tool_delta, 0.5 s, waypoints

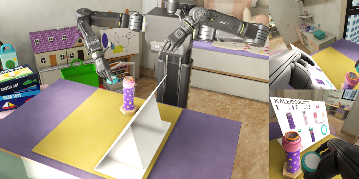R -115 687 1259, 50 87 0, -1 1 -100, 30, tips 13 16 105, 13 79 106, 5 38 53, -9 36 47, -18 35 43. L 131 481 1135, -41 87 29, 57 -1 82, 38, tips 12 -5 105, 13 -74 105, 5 -37 62, -9 -34 55, -19 -33 49. Base. Camera 868, 0 52 86, 100 0 0

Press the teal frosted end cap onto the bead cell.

R567550469498500503485t501513498i501486501m500500500r500500500l500500500 L500500500500500500501t500501500i500500500m500500500r500500500l500500500 B500500500
